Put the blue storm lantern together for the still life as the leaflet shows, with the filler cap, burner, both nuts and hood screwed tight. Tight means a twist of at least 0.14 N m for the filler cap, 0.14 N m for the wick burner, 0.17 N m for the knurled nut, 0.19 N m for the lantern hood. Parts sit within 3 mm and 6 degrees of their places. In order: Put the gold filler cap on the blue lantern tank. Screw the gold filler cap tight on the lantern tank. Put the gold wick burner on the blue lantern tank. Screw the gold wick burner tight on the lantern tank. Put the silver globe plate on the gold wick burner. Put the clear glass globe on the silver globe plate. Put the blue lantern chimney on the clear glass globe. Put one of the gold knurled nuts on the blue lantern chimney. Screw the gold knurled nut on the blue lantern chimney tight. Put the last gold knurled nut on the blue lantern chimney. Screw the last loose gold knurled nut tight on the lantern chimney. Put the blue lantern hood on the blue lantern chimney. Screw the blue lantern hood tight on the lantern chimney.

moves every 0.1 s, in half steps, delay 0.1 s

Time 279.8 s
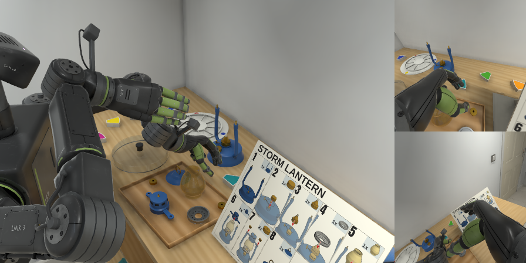C531 R473599455529560575594498465096t515488623i521606624m504606625r487607622l472604602e454600360 L504680501552583479462500407041t515481624i524426626m506425625r490460566l479461559e444643559

hold
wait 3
L500500500e499494502
hold
hold
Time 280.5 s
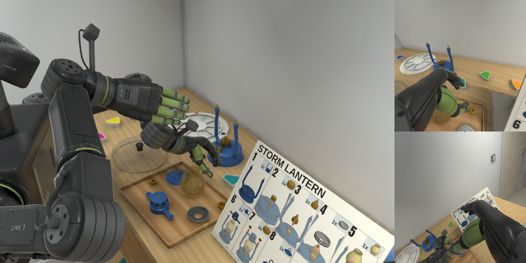C531 R473599455529560575594498465096t515488623i521606624m504606625r487607622l472604602e454599360 L503680501552583478462500408041t515481624i524426626m506425625r490460566l479461559e444643558

hold
hold
B499499500
L498498499 B493494500
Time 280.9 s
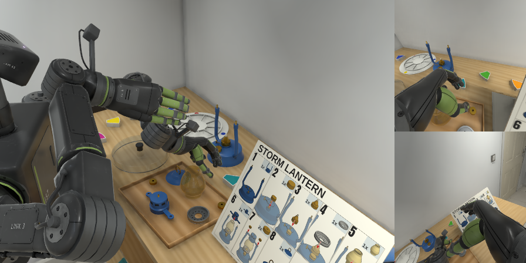C531 R473599455529560575594498465096t515488623i521606624m504606625r487607622l472604602e454599359 L504680501552583478462500408041t515481624i524426626m506425625r490460566l479461559e444642558

B481485500
B469476500
B461471499
B461470499
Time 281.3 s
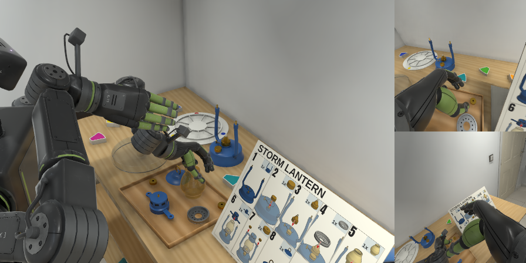C531 R465600447529560575594498465096t515488623i521606624m504606625r487607622l472604602e447599353 L495681493552583478462500408041t515481624i524426626m506425625r490460566l479461559e437642552

B466474500
B477482500
B490492501
B499499507
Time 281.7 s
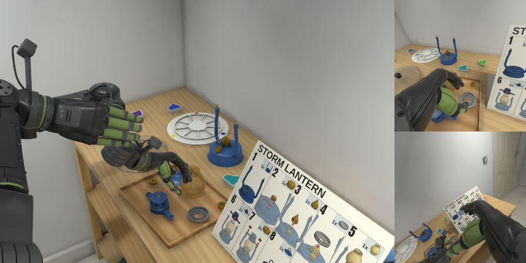C531 R450599434529559575594498465096t515488623i521606624m504606625r487607622l472604602e433599341 L481679481552582479462501408041t515481624i524426626m506425625r490460566l479461559e423642540

B502501515
B501501517
hold
hold
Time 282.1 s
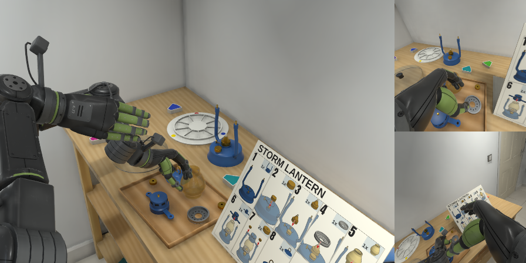C531 R453600441526560576595499469096t515488623i521606624m504606625r487607622l472604602e436599344 L481681488552583480465500406041t515481624i524426626m506425625r490460566l479461559e419642542

hold
hold
hold
hold
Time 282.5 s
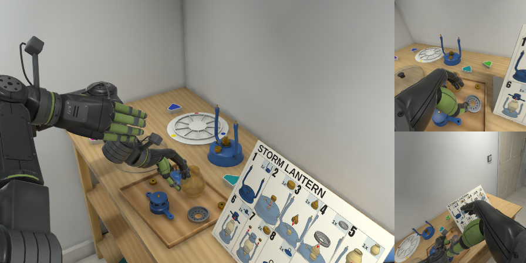C531 R452599439526560576595498469096t515488623i521606624m504606625r487607622l472604602e436599344 L481680487553583480465500406041t515481624i524426626m506425625r490460566l479461559e419642542

hold
hold
L493496502
R498498499 L490496502
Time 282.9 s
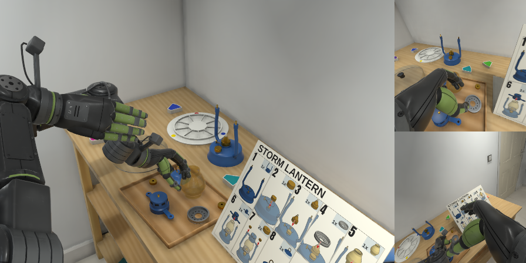C531 R452599440526560576595498469096t515488623i521606624m504606625r487607622l472604602e436599344 L481680487553583480465500406041t515481624i524426626m506425625r490460566l479461559e419642542

hold
L496498502
L497498500
hold
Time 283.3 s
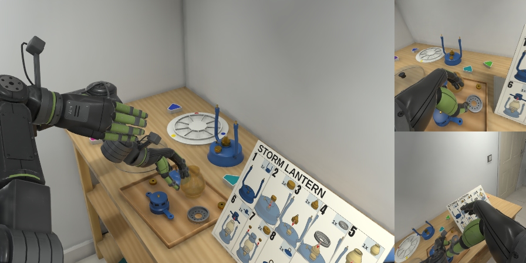C531 R452599440526560576595498469096t515488623i521606624m504606625r487607622l472604602e436599344 L480680487553583480465500406041t515481624i524426626m506425625r490460566l479461559e418642543

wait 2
Lt500501500i500498500m500501500
Lt500507501i499491501m499509496
Lt500518501i496482501m499524479
Lt500523500i495475499m500529459
Lt500522498i494479498m501520460
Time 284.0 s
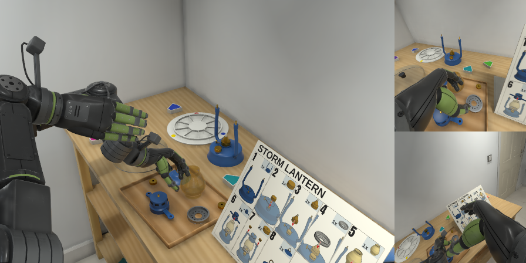C531 R452599440526560576595498469096t515488623i521606624m504606625r487607622l472604602e436599344 L480680487553583480465500406047t515489626i522416627m505437618r490460566l479461559e418642543

Lt500515497i495487497m501506477
Lm501502491
Lm500500495
Lm500500495
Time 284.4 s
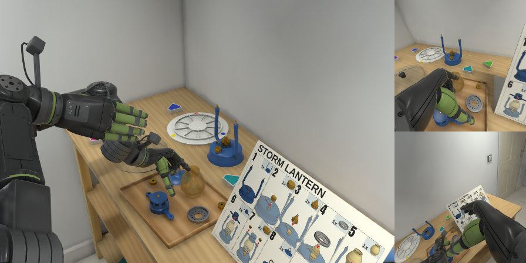C531 R452599440526560576595498469096t515488623i521606624m504606625r487607622l472604602e436599344 L480680487553583480465500406071t515511623i515395624m506457578r490460566l479461559e418642543

Lm500499497
hold
hold
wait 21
L507516498500504500500t500492502i500504502
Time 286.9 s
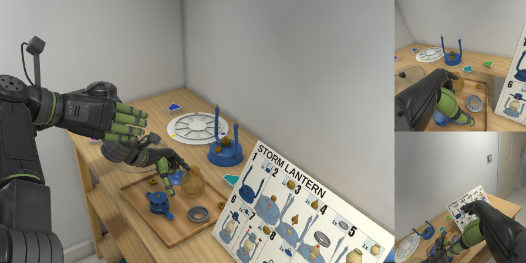C531 R452599440526560576595498469096t515488623i521606624m504606625r487607622l472604602e436599344 L480680487553583480465500406072t515512623i515394624m506456574r490460566l479461559e418642543

L517536496500508500500t500489502i500511502
L521548494500510500500i500511501
L522550492498510499500t500495500i500506500
L522550492500510497500t500496501i500503501e500516497
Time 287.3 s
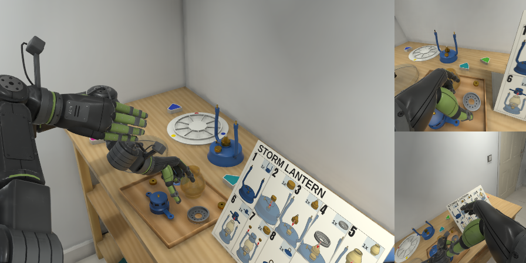C531 R452599440526560576595498469096t515488623i521606624m504606625r487607622l472604602e436599344 L484690486551583477459500409055t515501625i515406625m506456574r490460566l479461559e418647542

L521552494501510498500t500487500i500512501m500500497r500500498l500499498
L519542492500508500500t500500499i499500500m500500501r500499500l500499500
L516536493500506500500t500503499i500497499m500500501r500500501l500500501
L514532493500504500500r500500501
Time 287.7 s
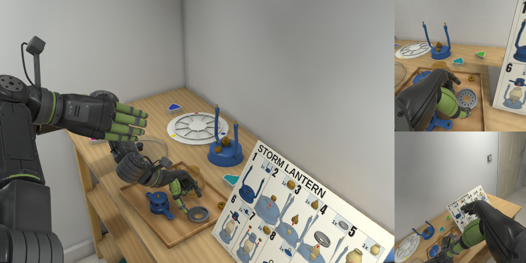C531 R452599440526560576595498469096t515488623i521606624m504606625r487607622l472604602e436599344 L488699484550583474454500411047t515496625i515411626m506456574r490460565l479460559e418650541

L512532492
L511528493i500499500
L507520495
L501510498
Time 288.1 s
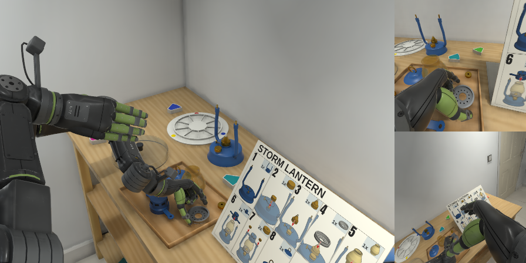C531 R452599440526560576595498469096t515488623i521606624m504606625r487607622l472604602e436599344 L491707483549583473453500412054t515500624i515406625m506456574r490460566l479461560e419654539

hold
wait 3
Lt500495500i500504500
hold
Lt500495500i500504500
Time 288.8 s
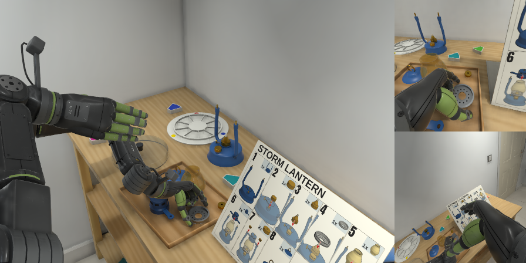C531 R452599440526560576595498469096t515488623i521606624m504606625r487607622l472604602e436599344 L491707483550583473453500412050t515498624i515408626m506456574r490460566l479461560e419654538

Lt500495500i500504500
L500498500t500495500i500504500
Lt500495500i500504500
Lt500496500i500505500
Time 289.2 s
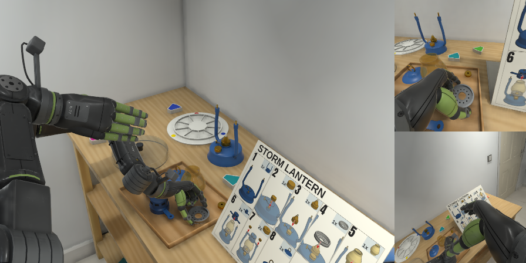C531 R452599440526560576595498469096t515488623i521606624m504606625r487607622l472604602e436599344 L492707483550583473453500412043t515492624i515413626m506456574r490460566l479461560e419654538

Lt499500500i500501500
Lt500495500i500505500m500500499r500500499l500500499
Lt501490500i501510500m500500497r500500497l500500497
Lt501486499i501513499l501500497
Lm500500497r500500497
Lt501486499i501513499m500500497r500500497l501499497
Lm500500497r500500497
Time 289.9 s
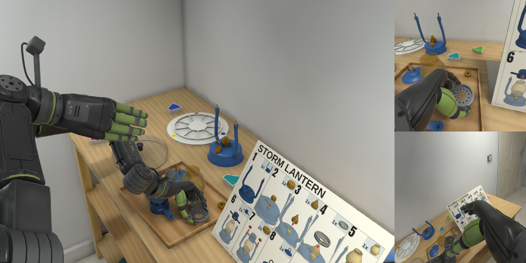C531 R452599440526560576595498469096t515488623i521606624m504606625r487607622l472604602e436599344 L492707483550583473453500412039t515490624i515415625m506456571r490460563l479461557e419654538

Lm500500497r500500497l500500498
L498494499m500500497r500500497l500500498
L497486497
L497474497m500500497r500499497l500499498e503484503
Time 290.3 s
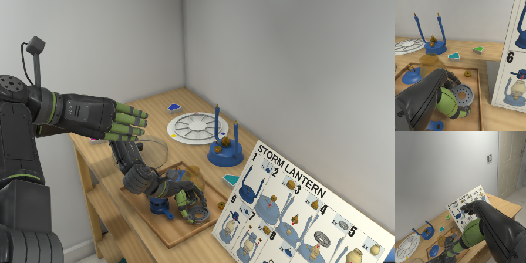C531 R452599440526560576595498469096t515488623i521606624m504606625r487607622l472604602e436599344 L492706483549583473453500412039t515490624i516415625m506456567r490460559l479460553e419654538

L494468501e502482504
L491464505e495482512
L486452507m500499498r499499499l500499499e494478513
L485440509e493468518
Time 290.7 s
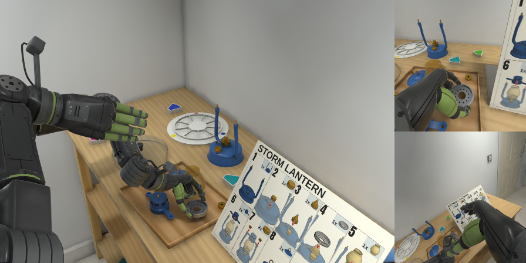C531 R452599440526560576595498469096t515488623i521606624m504606625r487607622l472604602e436599344 L490700484550583473453500412039t515490624i516415625m506456564r490459557l479459552e419651540

L487424510
L492416516500496500500r500498499
L502430545500484500500
L509456580500472500500e481478520
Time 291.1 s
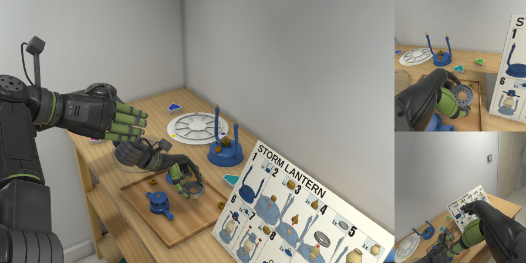C531 R452599440526560576595498469096t515488623i521606624m504606625r487607622l472604602e436599344 L488684487551582475455500411040t515490624i516415625m506455563r490457556l478459551e418644543

L512474595500466500500e478480523
L511484600500464500500
L510488599500464500500
L512488598501464498500
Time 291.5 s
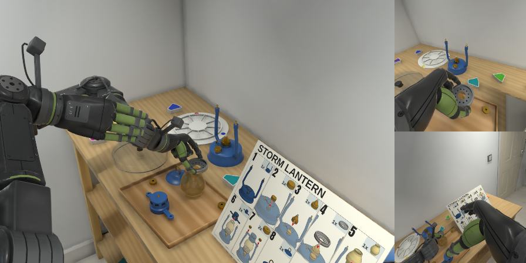C531 R452600440526560576595498469096t515488623i521606624m504606625r487607622l472604602e436600344 L491679509555583488479499402040t515490624i516415625m506455563r490457556l478459551e413640548

L515496601501464498500e487496510
L517502602500462500500e493494505
L516506596500464500500e500498500
L513508591502466501500e501506498
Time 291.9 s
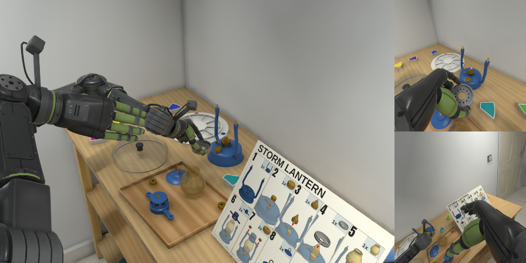C531 R452599440526560576595498469096t515488623i521606624m504606625r487607622l472604602e436599344 L496679534556583505510499400040t515490624i516415625m506455563r490457556l478459551e410639550

L513506585503470500500e507502495
L516506575501474498500
L527504561501482498500
L539506547500488500500
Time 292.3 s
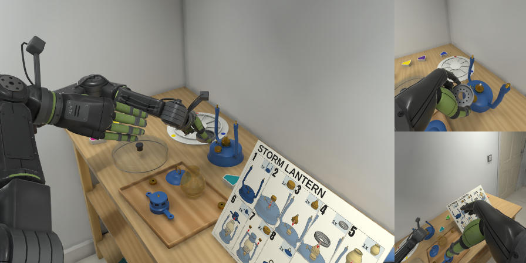C531 R452599440526560576595498469096t515488623i521606624m504606625r487607622l472604602e436599344 L499681550554583515528500404040t515490624i516415625m506455563r490457556l478459551e411640550

L546506535
L546506525
L541502516
L537500512
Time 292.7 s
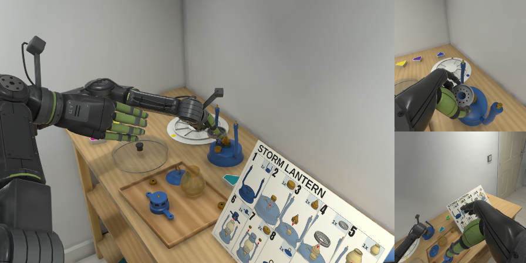C531 R452599440526560576595498469096t515488623i521606624m504606625r487607622l472604602e436599344 L509683558553583517531500405040t515490624i516415625m506455563r490457556l478459551e417641544

L531498510
L522498508
L512498502
hold
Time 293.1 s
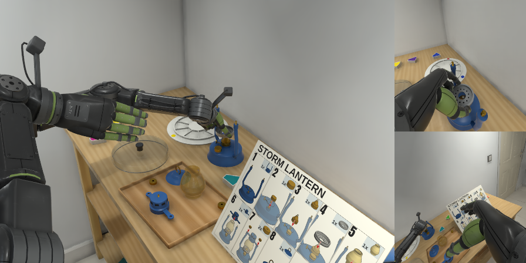C531 R452599440526560576595498469096t515488623i521606624m504606625r487607622l472604602e436599344 L516684561553583517531500405040t515490624i516415625m506455563r490457556l478459551e422641539

hold
hold
hold
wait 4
L500506497
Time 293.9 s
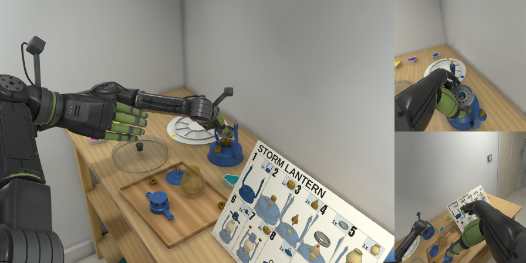C531 R452599440526560576595498469096t515488623i521606624m504606625r487607622l472604602e436599344 L516684561554583517531500405040t515490624i516415625m506455563r490457556l478459551e422641539

L501518496
L501520496
L498514499
L497510500
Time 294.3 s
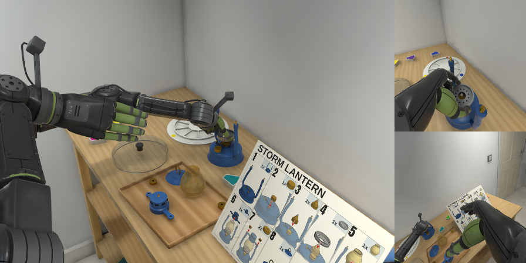C531 R452599440526560576595498469096t515488623i521606624m504606625r487607622l472604602e436599344 L516688560553583517531500405040t515490624i516415625m506455563r490457556l478459551e423644538

L498508499
L498504499
hold
hold
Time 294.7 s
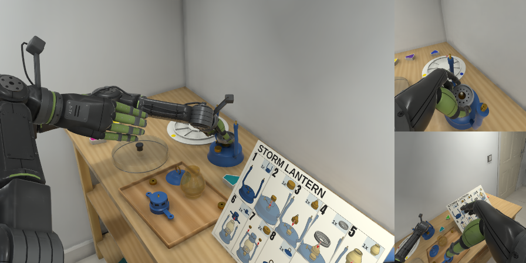C531 R452599440526560576595498469096t515488623i521606624m504606625r487607622l472604602e436599344 L516690560554583517531500405040t515490624i516415625m506455563r490457556l478459551e423644537

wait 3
L498498499
L498500499
L497502497e501496498
L496502499
L497502500
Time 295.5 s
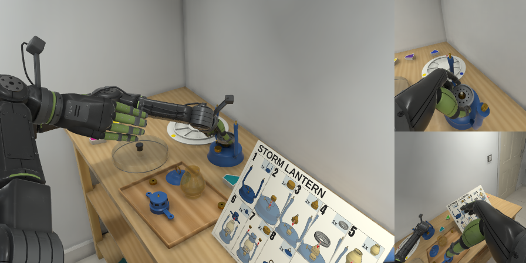C531 R452599440526560576595498469096t515488623i521606624m504606625r487607622l472604602e436599344 L516691560554583517531500405040t515490624i516415625m506455563r490457556l478459551e423644537

L498504499
L497504497
L497504497
L498502499
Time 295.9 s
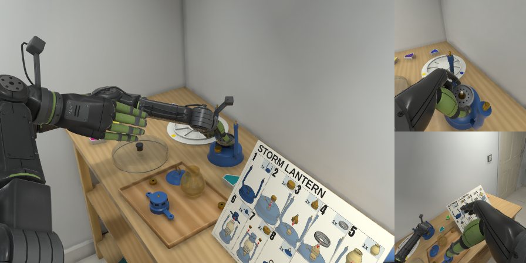C531 R452599440526560576595498469096t515488623i521606624m504606625r487607622l472604602e436599344 L516692560554583517531500405040t515490624i516415625m506455563r490457556l478459551e423645537

L498504499
L498508499
L498496499
hold
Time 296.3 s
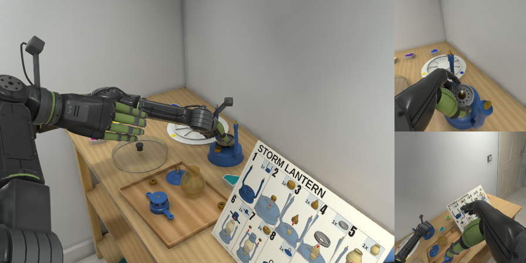C531 R452599440526560576595498469096t515488623i521606624m504606625r487607622l472604602e436599344 L516692560554582518531500405040t516490624i516415625m506455563r490457556l478459551e423645537

L500498500
hold
hold
hold
